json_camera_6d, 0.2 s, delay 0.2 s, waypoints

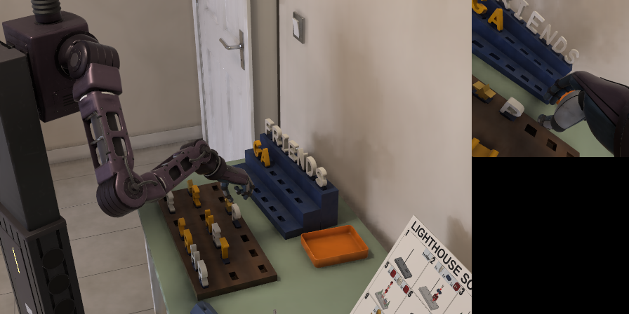R 5 106 1716, 11 83 55, 94 -27 23, 26, tips 12 20 104, 20 58 105, 5 59 105, -9 34 55, -18 32 49. Base. Camera 1063, -4 -87 -48
{"arm": {"position": [0.005, 0.106, 1.716], "rotation": [-0.336, -0.486, 0.807, 0.935, -0.271, 0.226], "gripper": 0.026, "thumb": [0.012, 0.020, 0.104], "index": [0.020, 0.058, 0.105], "middle": [0.005, 0.059, 0.105], "ring": [-0.009, 0.034, 0.055], "little": [-0.018, 0.032, 0.049]}, "base": [0.000, 0.000, 0.000]}

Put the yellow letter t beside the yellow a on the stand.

{"arm": {"position": [-0.025, 0.155, 1.651], "rotation": [-0.326, -0.467, 0.822, 0.940, -0.253, 0.229], "gripper": 0.026, "thumb": [0.012, 0.020, 0.104], "index": [0.019, 0.059, 0.105], "middle": [0.006, 0.059, 0.105], "ring": [-0.009, 0.034, 0.054], "little": [-0.018, 0.032, 0.050]}, "base": [0.000, 0.000, 0.000]}
